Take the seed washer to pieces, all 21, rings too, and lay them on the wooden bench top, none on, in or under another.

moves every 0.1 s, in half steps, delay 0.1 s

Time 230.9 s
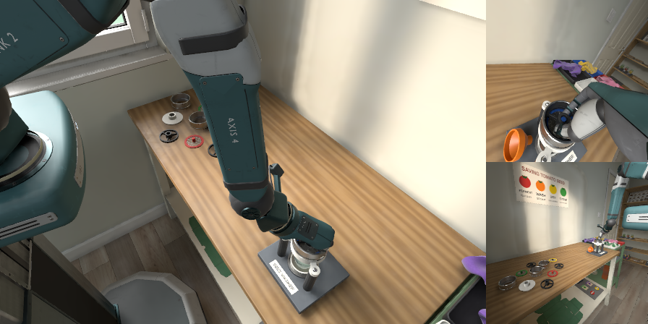C546 R540639329515594529590500456009t515530624i515564625m507544568e482506324

R500492500
R499492502
R499492502
R500492500
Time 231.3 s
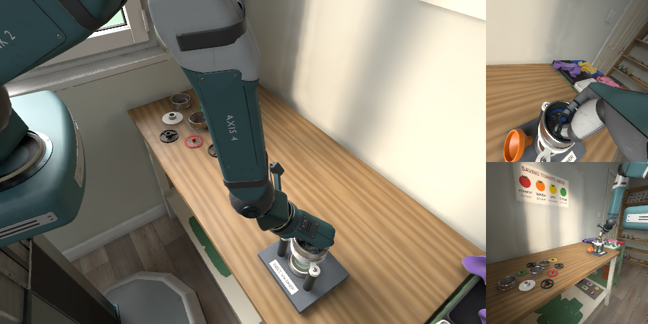C546 R540638329515594529590500456009t515530624i515564625m507544568e482505324

R501490498
R500490500i501495499
R500494500t501506499i501494499m500500499
Rt501507498i501493498m500501498
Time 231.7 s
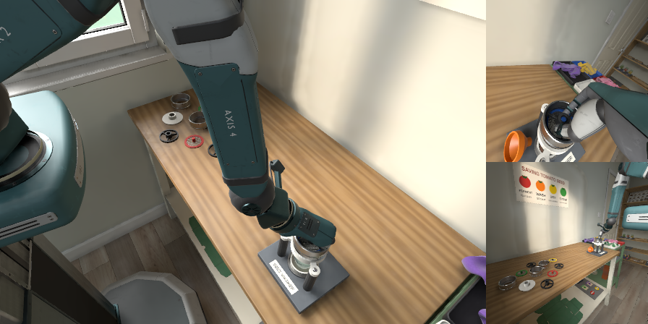C546 R540636329515594529590500456009t515530624i515564625m507544568e481503324

Rt501508498i501492498m500501497
Ri501491497
Rt501509498m500500498
R498492499i501491497m500500498
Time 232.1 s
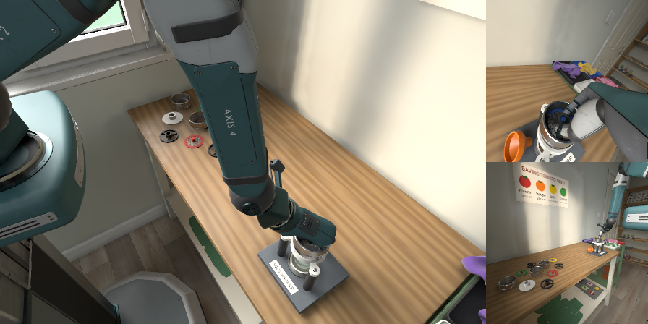C546 R540636329515594529590500456009t515530624i515563625m507545564e481503324

R497482501
R497472505500498500500t501510497
R500466513
R500472530499494502500
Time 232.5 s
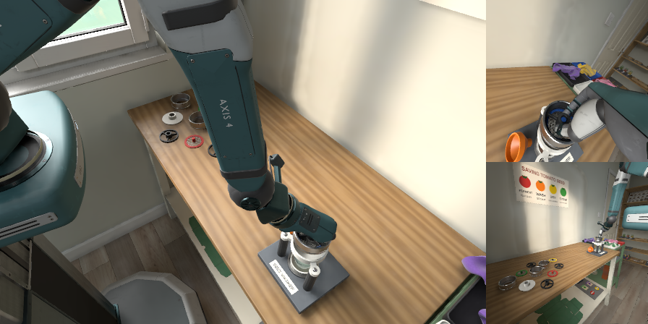C546 R539632329514594529590500457008t515530624i515563625m507545563e479500324

R502486551499488502500
R499496568500484500500
R499498572500484500500
R498498574500484500500
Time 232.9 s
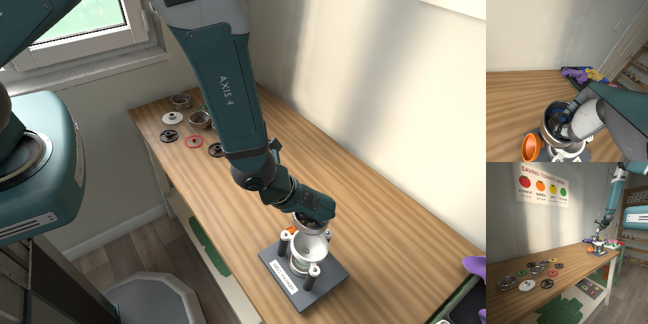C546 R539630340511595530594500465008t515531624i515563625m507545563e477497329

R499500572500484500500
R498502574500486500500
R497502573502486501500
R494502574500484500500
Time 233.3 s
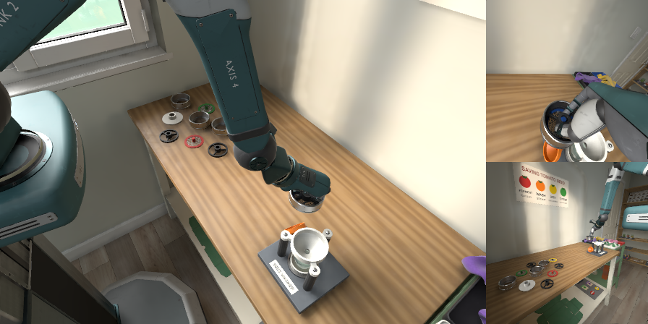C546 R539630354508595531597500475008t515531624i515563625m507545563e477498336

R489504574501484498500
R486504572501484498500
R480506571502486501500
R473506570502486501500
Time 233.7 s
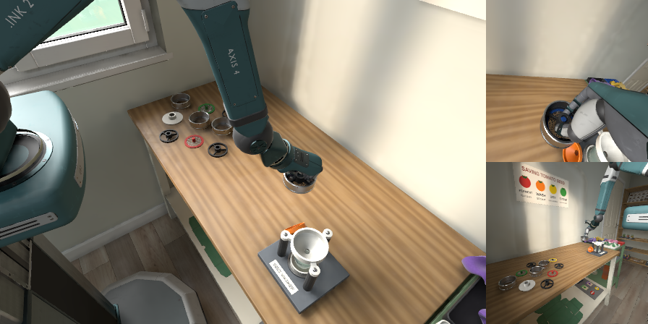C546 R537631369505595532599500486008t515531624i515563625m507545563e476499344

R469508570500484500500
R467508569500484500500
R465508568500484500500
R465508565502484501500
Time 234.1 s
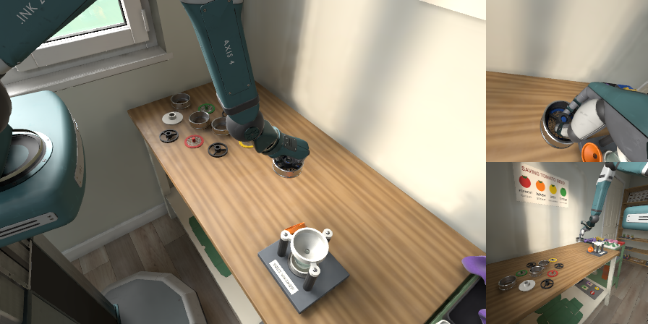C546 R531633383501595532600500497008t515531624i515563625m507545563e475501352

R465510565502486501500
R466510566502486501500
R467510564501484498500
R469508565501484498500
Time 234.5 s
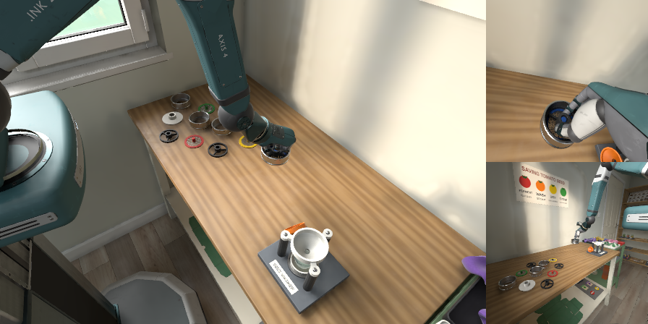C546 R524635396497595532600500508008t515531624i515563625m507545563e473502359

R467506564500484500500
R467506564500486500500
R466506563500486500500
R465506565500486500500
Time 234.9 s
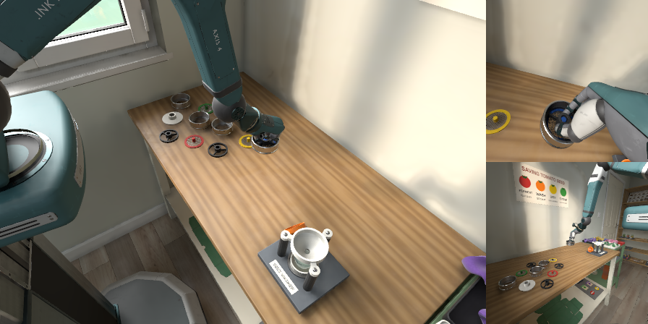C546 R517636409494595532598500519008t515531624i515563625m507545563e470504367

R463508564500484500500
R464508562500486500500
R464508562502486501500
R465506565502486501500
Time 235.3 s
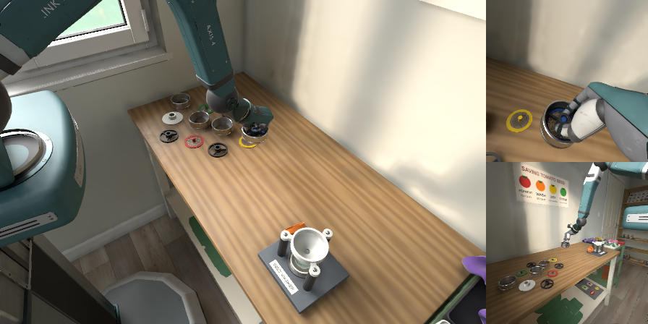C546 R510638422491595531596500529008t515531624i515563625m507545563e466506374

R463508564500486500500
R461508563500486500500
R459510562500486500500
R459508559500486500500
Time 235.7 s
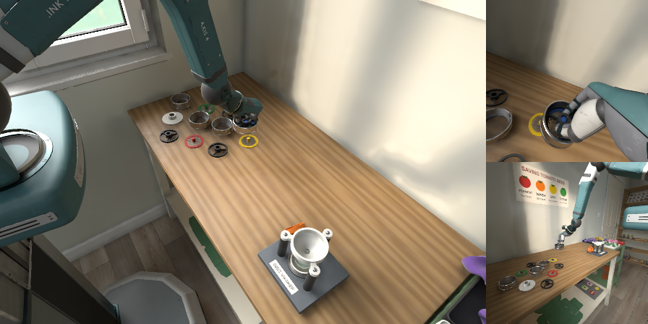C546 R503640435487595530592500539008t515531624i515563625m507545563e462509380

R458508557500486500500
R453508554502486501500
R447506551503486499500
R442506544502486501500
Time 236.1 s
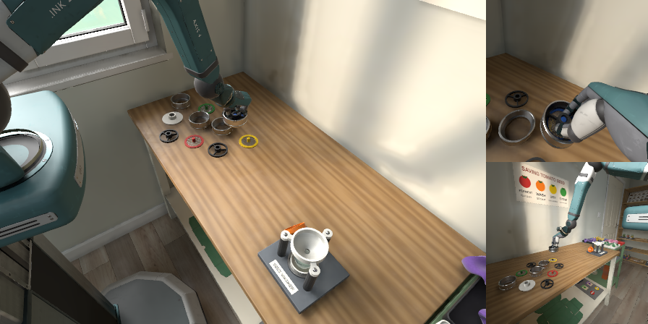C546 R494642446485595529588500548008t515531624i515563625m507545563e458512387

R439506537500486500500
R438508535500486500500
R436508534500486500500
R435506535502486501500
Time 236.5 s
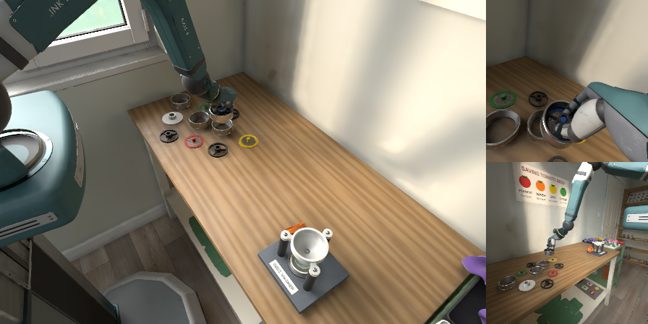C546 R482644454482595527583500556008t515531624i515563625m507545563e452514392

R435506535502486501500
R434506533500486500500
R435506531500486500500
R433506532500486500500
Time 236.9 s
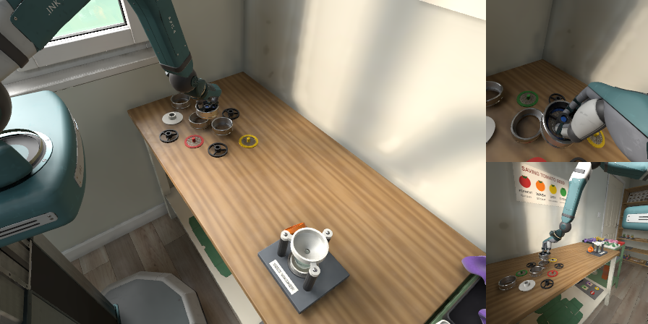C546 R469645461479595525577500564008t515531624i515563625m507545563e445515396

R432506533500486500500
R433506534500486500500
R436504534502486501500
R436504534502488501500
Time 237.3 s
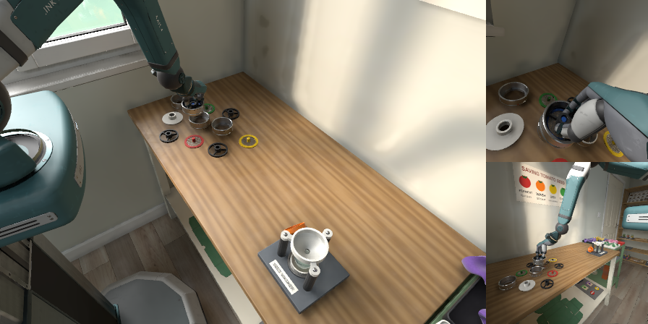C546 R455647468477595523570500572008t515531624i515563625m507545563e438517400

R434506533500486500500
R434506533500486500500
R435506531500488500500
R438508530500488500500
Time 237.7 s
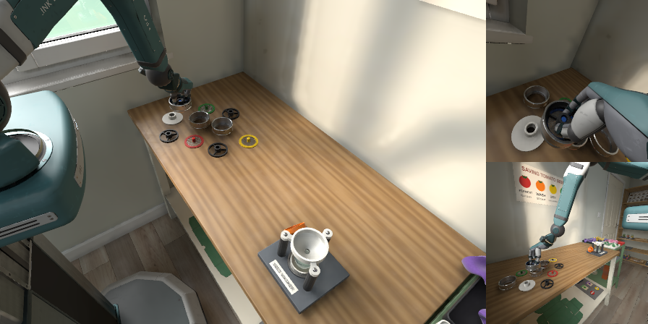C546 R442648475475595521563500578008t515531624i515563625m507545563e431519404

R440516531500488500500
R453528524500490500500
R473538512
R490538501
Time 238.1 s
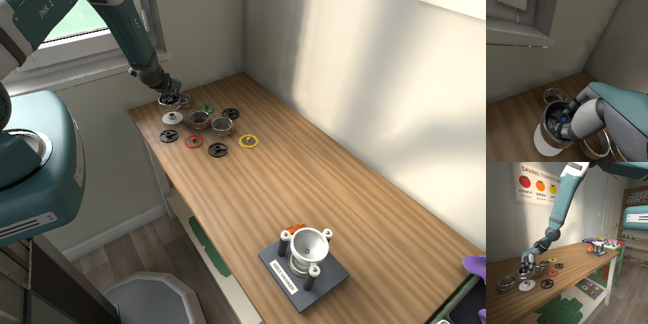C546 R432653480474595518556500583008t515531624i515563625m507545563e425524407

R498530499
R500518500
hold
hold
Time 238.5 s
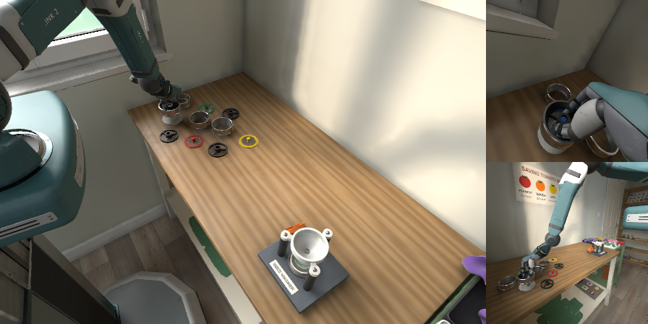C546 R431658480473595518556500583008t515531624i515563625m507545563e425530408

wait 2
R500504500
R500508500
R501514498
R501516498
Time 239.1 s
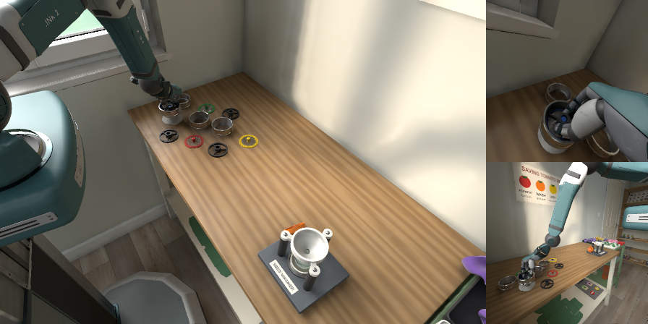C546 R431659480473595518556500583008t515531624i515563625m507545563e425530409

R500514500
R499508502
R500504500
hold
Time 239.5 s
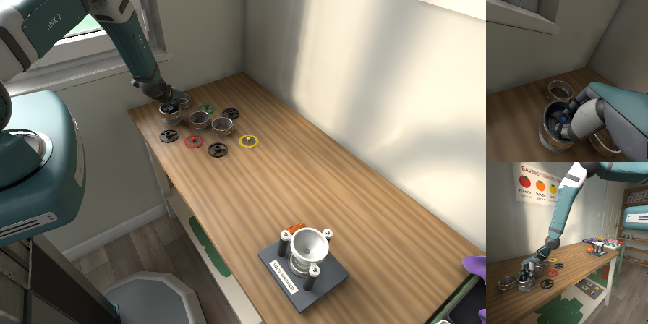C546 R431662480473595518556500583008t515531624i515563625m507545563e425533409

hold
hold
R500500500
R500504500
R500506500
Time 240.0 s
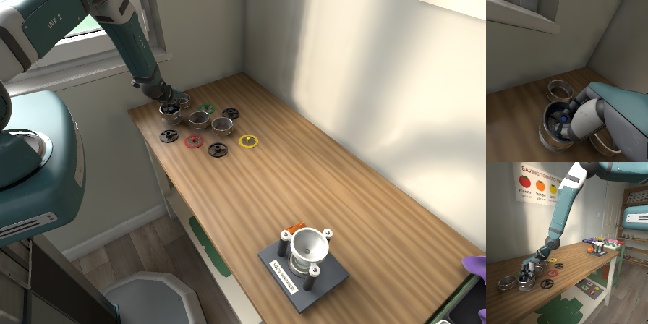C546 R431662480473595519556500583008t515531624i515563625m507545563e425533409

R502506501
R502506501
R501506498
R501506498t500508498i502490497
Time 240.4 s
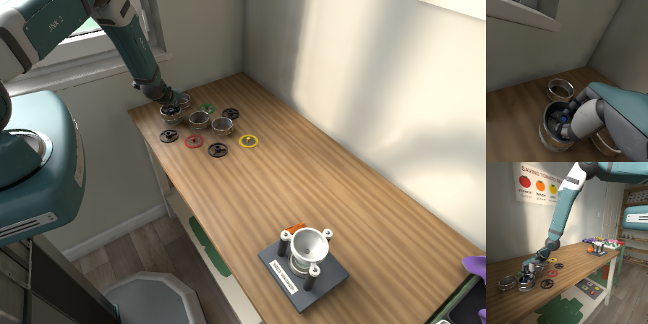C546 R431664481473595518556500583008t515531624i515563625m507545563e425535409

R501508498
R500498500
R499498497
R500500500
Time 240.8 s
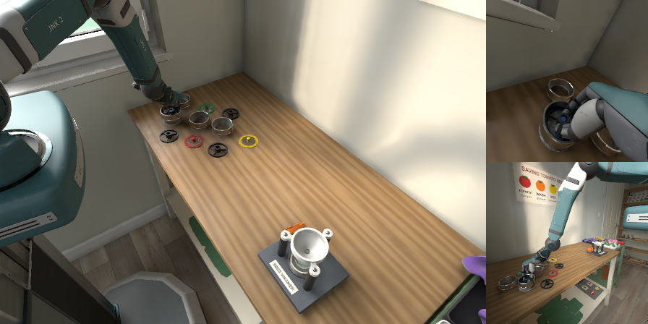C546 R431664481473595518556500583008t515530624i516563625m507545563e425535410

hold
hold
hold
Rt501506498i501494498
Rt500502500i500498500
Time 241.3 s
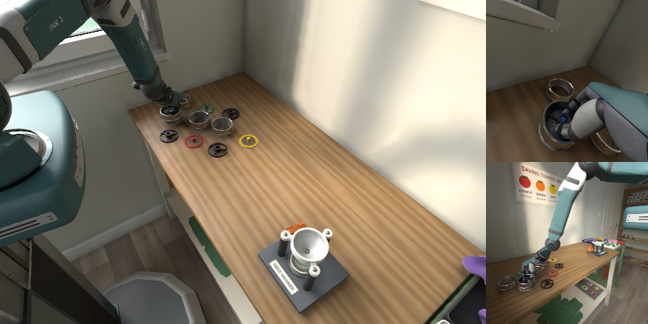C546 R431664481473595518556500583008t515530624i516563625m507545563e425535409

Rt500499500i500501500
Rt500497500i500503500
hold
hold
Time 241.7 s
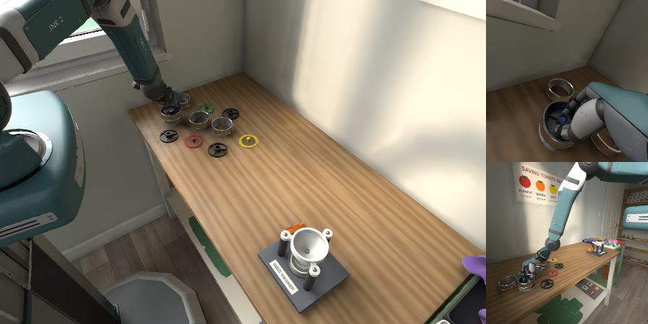C546 R431664481473595518556500583012t515528624i516565625m507545563e425535409

hold
Rt500499500
hold
Rt500499500
hold
Rt500499500
R498494499
R498488499
R500480500m500499503
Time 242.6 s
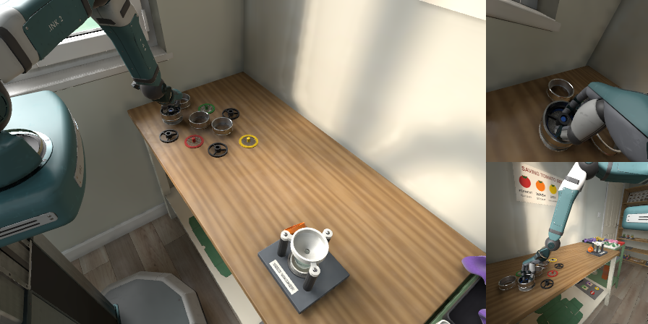C546 R431663480473595518556500583014t515527624i516566625m507545563e425535409

R500478500499498497500
R500484500498492495500m500499504
R497492501496488491500i499501500m500500505
R497494501496488491500m500500506
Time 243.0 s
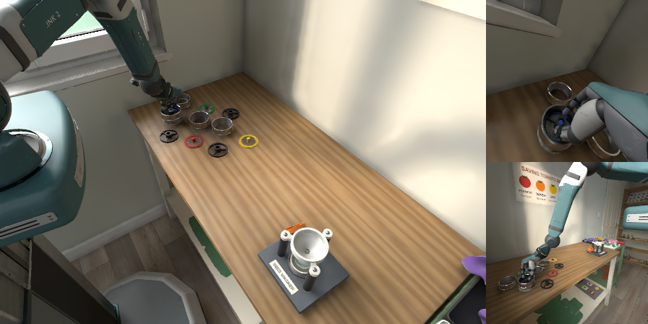C546 R431660480475595517553499585013t515526624i516566625m507543567e425531409

R497494501496488491500
R497496501496488491500m500499503
R497496501496486491500m500500502
R497496501496486491500m500500502
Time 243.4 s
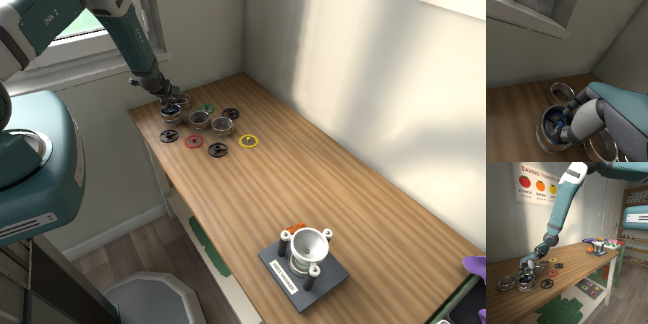C546 R431659480480597512546498589013t515527624i515567625m507543572e424530409

R497496501496486491500
R497496501496488491500
R497498501496488491500
R499498502497486489500
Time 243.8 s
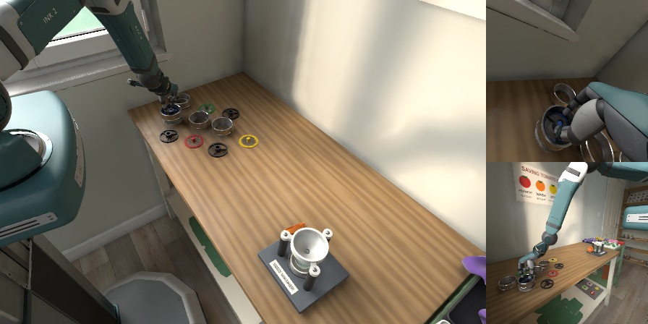C546 R431658480486599507537498593014t515527624i515567625m507543574e424529409

R499496502497486489500
R499496502498488492500
R497496501498488492500
R498496499496486491500
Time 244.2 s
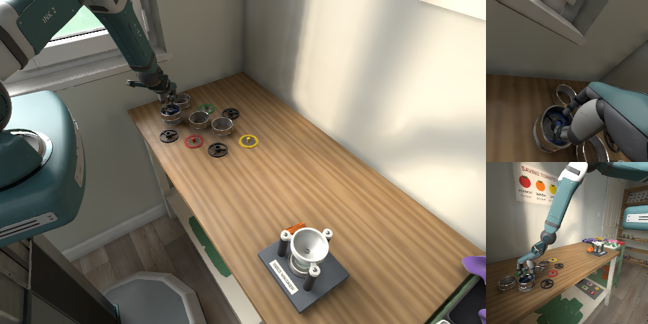C546 R431658481492600504528498596014t515527624i515567625m507543574e423529409

R498494499496486491500
R497496501498490492500
R498498499498492495500
R498498499497494496500
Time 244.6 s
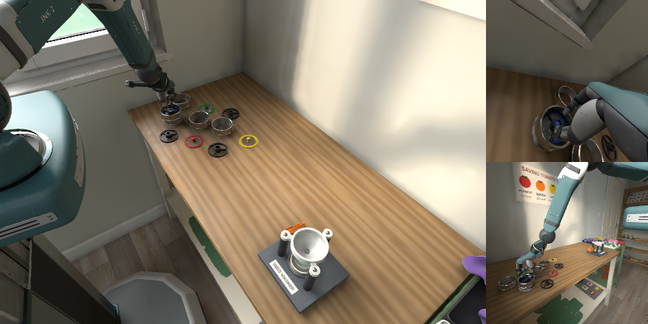C546 R430657481498600501519499598014t515527624i515567625m507543574e423528408

R498498499497494496500
hold
R500500500
hold
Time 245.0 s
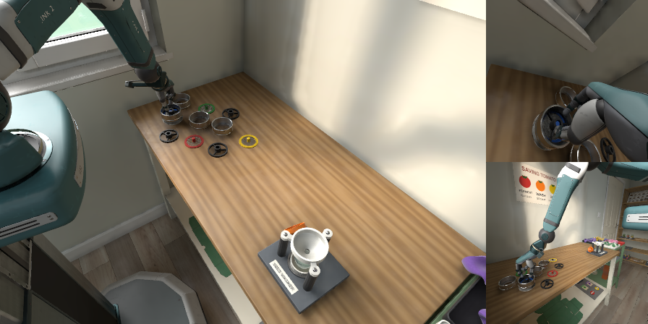C546 R430657481500600500516500599014t515527624i515567625m507543574e422528408

hold
Rt500499501i500501501
Rt500494502i500507502m499501506
Rt500483502i502519502m499503522
Rt500471500i501528499m497526543
Rt501469498i505529497m496557543
Rt501478497i505519497m499558526
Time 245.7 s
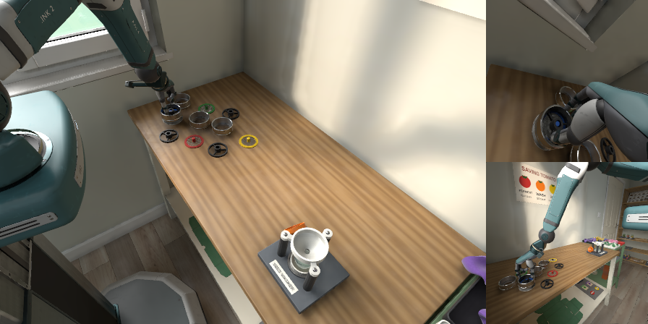C546 R430657481500600500516500599042t514510626i516587627m505548600e422528408

Rm501534506
Rm501514499
hold
Rt500504501i500495501m500496500
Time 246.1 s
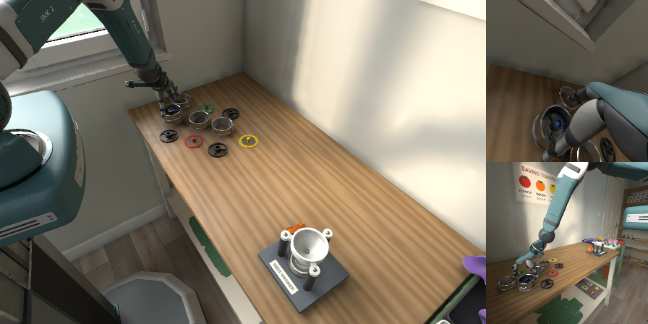C546 R430657481500600500516500599096t515488623i521605624m504603625e422528408

R500506500m500495500
R500514500t500505501m500499500
R500520500t500507501i500497500m500500501
R500522500t500501500i500499500m500499500
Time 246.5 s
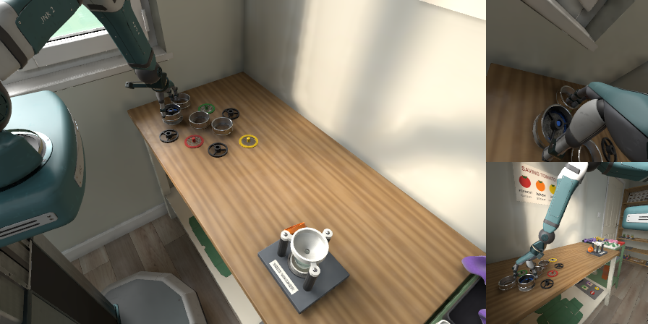C546 R430658481500600500516500599093t516493624i521600625m504601625e422529409

R500524500t500504501i500498501m500496500
R500524500t500498500i500501500m500498500
R500518500
R501512498
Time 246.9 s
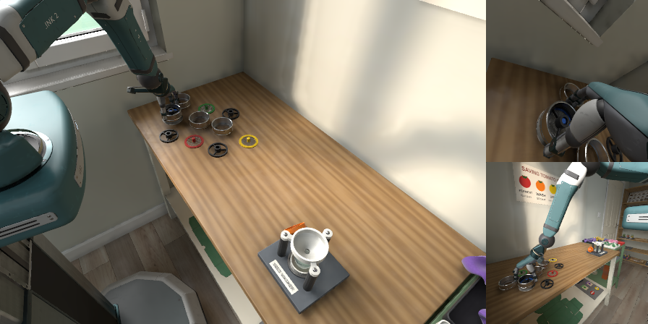C546 R430663481500600500516500599087t516496625i521599626m504599625e422533410

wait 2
R500500500i500499500
Rt500504500i500495500m500496500
hold
Ri500496500m500496500
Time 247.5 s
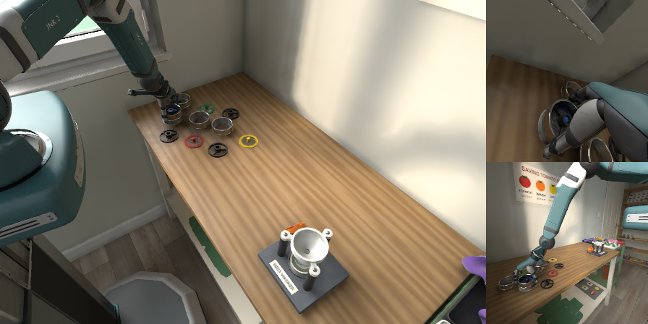C546 R430665481500600500516500599085t515497625i521596626m504597626e422535410

Rt500503500i500496500m500496500
Rt500503500i500496500m500495500
Ri500496500m500495500
Rt500499500i501500500m500500499
Rt500506501i500497501m500499500
Rt500513501i500493501m500498500
Rt500517501i499490500m500495500
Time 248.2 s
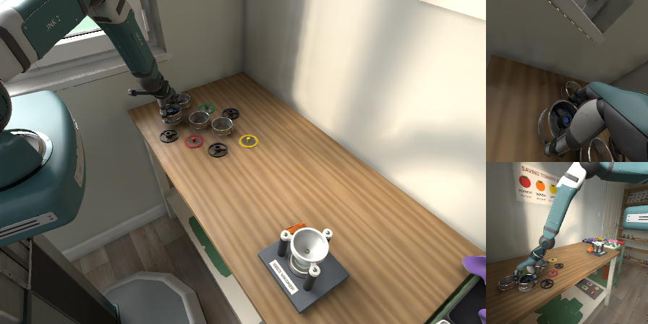C546 R430665481500600500516500599078t516499625i521592626m504593625e422535410

hold
Rm500494500
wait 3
R500502500
R500504500
R500506500
R500508500
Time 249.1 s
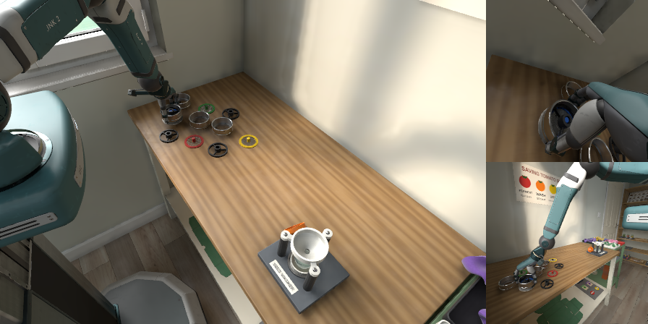C546 R430665481500600500516500599076t515501625i521591625m504592625e422535410

R500510500
R500510500
R500506500
R500506500
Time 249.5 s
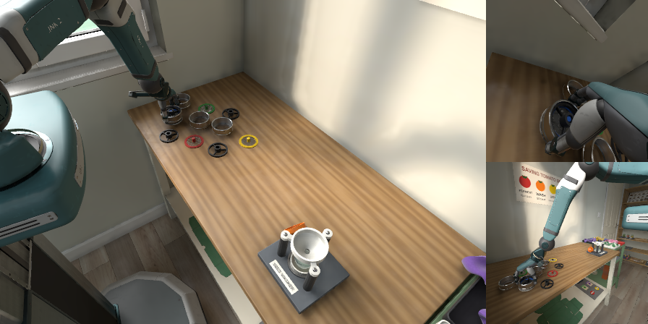C546 R430667481500600500516500599076t515501625i521591625m504592625e422536410

R500508500
R500508500
R500508500
hold
hold
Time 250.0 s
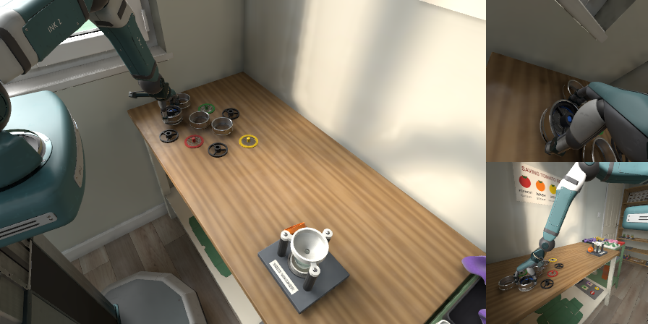C546 R430667481500600500516500599076t516500625i521590625m504591625e423537410

R498500499
R498492499t500512501i500493501m501496500
R500478500t500511501
R501466498t500510501i500494501m501497500
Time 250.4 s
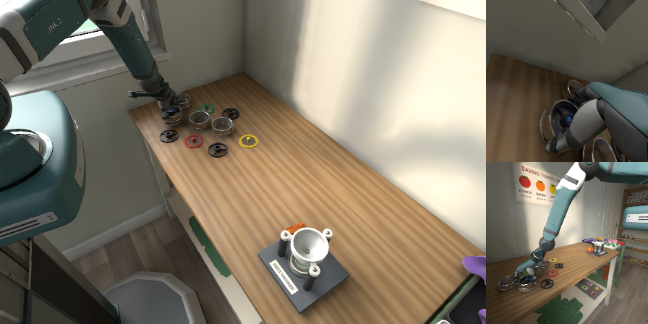C546 R430666481500600500516500599076t515501625i521591626m504592626e422537410

R505464487500502500500
R511468476t500509500
R516478466500504500500i499494500
R521490457500506500500
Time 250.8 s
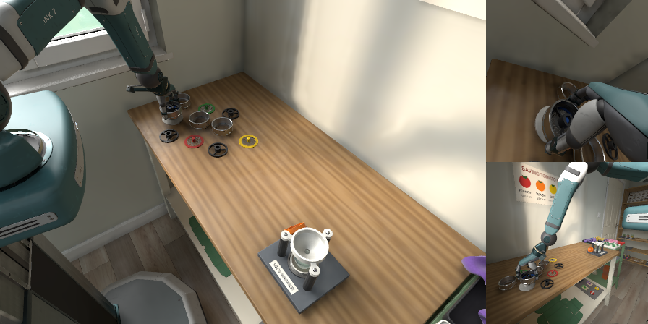C546 R431659478500600500517500599076t515500625i521591626m504592626e423530409

R522498451500506500500t501508501i499495500
R521500450500506500500
R521500450500506500500
R521502450500506500500
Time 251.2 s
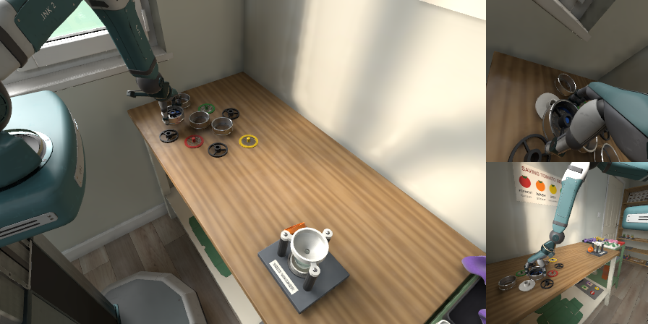C546 R436659468500600501521499598076t516500625i521591626m504592626e426525407

R521500452498506499500
R523498453498506499500
R523500453500508500500
R523500453500508500500
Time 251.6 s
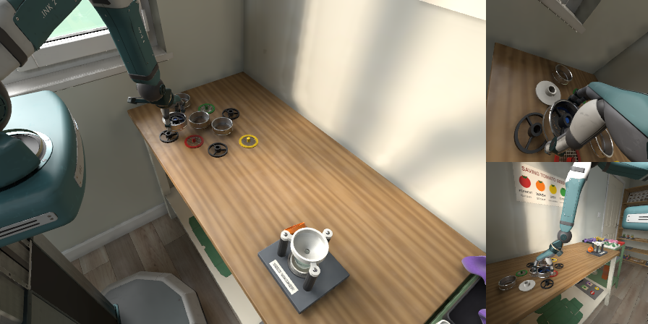C546 R440659458500600501526499597076t516500625i521591626m504592626e429522405

R523498453498508499500
R521498452498506499500
R522498451500508500500
R522500451500508500500
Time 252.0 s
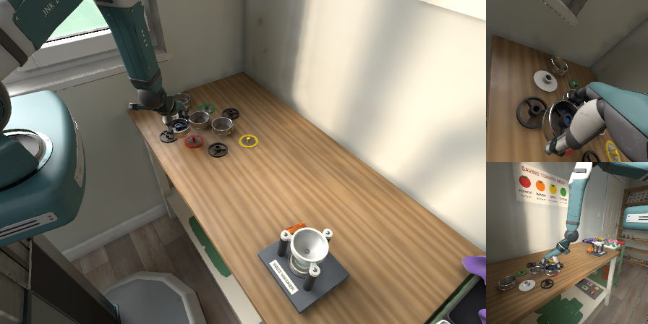C546 R444659448500600500531499595076t516500625i521591626m504592626e433520403

R522500451500508500500
R521500452500508500500
R523500453500508500500
R523500453498510499500
